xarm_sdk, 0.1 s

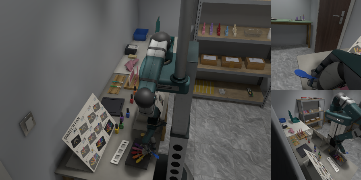R 45 268 84, -43 38 -82, 66 75 0, 0, tips 16 37 124, 16 57 125, 6 45 62. Base. Camera -74 1110 1193, 20 -77 -60, -97 -23 -3
arm.set_servo_cartesian([45.5, 267.9, 83.9, 179.9, -34.6, 138.6])
arm.set_gripper_position(0)
arm.move_thumb(15.5, 37.0, 124.1)
arm.move_index(16.1, 56.9, 125.1)
arm.move_middle(6.2, 44.8, 62.3)
base.move(0.0, 0.0, 0.0)

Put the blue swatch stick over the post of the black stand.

arm.set_servo_cartesian([51.8, 262.2, 79.6, 179.1, -33.9, 138.5])
arm.move_thumb(16.6, 49.2, 120.0)
arm.move_index(18.0, 45.0, 121.0)
arm.move_middle(6.2, 44.9, 62.3)
